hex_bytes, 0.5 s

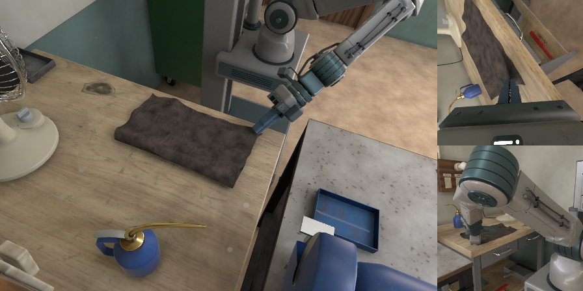R 152 560 491, -67 66 -34, 59 75 30, 2. Camera 590, 6 79 60, 100 -8 0

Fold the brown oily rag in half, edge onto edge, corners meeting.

7FE85A7B1800800800FFF
